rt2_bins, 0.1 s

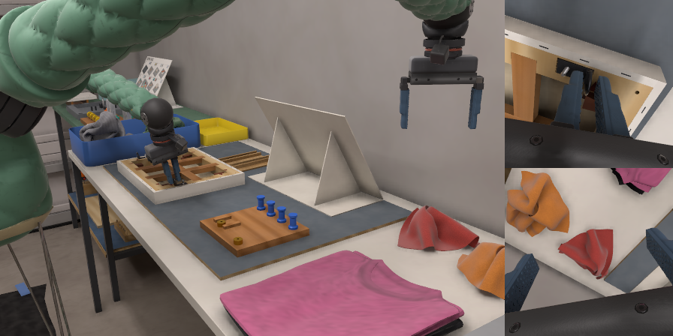R 734 -624 322, 0 0 -100, -63 78 0, 110. L 587 121 73, 20 8 -98, -97 15 -19, 14. Base. Camera -107 -1094 530, 60 74 -30, 76 -64 -4

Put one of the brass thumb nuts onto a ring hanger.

0 128 128 128 128 128 128 0 127 125 135 128 128 128 183 128 128 128
